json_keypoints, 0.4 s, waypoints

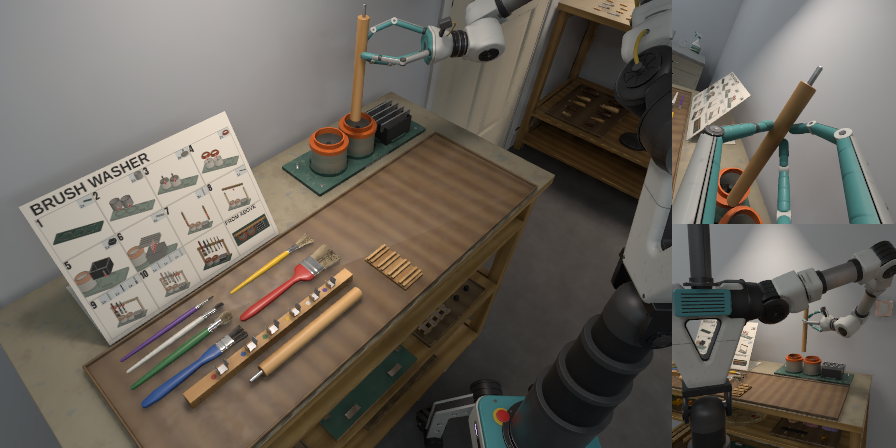R 485 -576 316, 99 17 -1, 17 -99 0, 23, tips 0 -24 199, 11 9 198, -14 8 198. Base. Camera 532 498 851, 0 -70 -72, -100 -2 2
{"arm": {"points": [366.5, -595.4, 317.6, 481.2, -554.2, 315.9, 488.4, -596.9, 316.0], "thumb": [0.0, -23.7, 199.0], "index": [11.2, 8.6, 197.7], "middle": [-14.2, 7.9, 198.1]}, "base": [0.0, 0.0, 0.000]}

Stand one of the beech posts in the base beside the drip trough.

{"arm": {"points": [282.2, -706.0, 314.7, 402.6, -714.7, 309.0, 397.2, -742.7, 309.4], "thumb": [0.0, -10.0, 195.1], "index": [11.3, -0.9, 196.7], "middle": [-13.7, 0.6, 196.9]}, "base": [0.0, 0.1, 0.000]}
